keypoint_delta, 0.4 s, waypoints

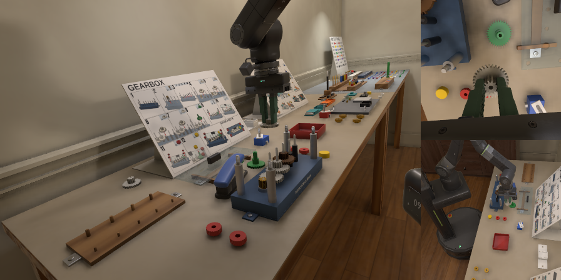R 145 165 713, 0 100 -1, -78 1 63, 16. Base. Camera 287, -3 28 96, 99 12 0

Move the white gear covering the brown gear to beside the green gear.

R498580519492499507505499496 B500500500
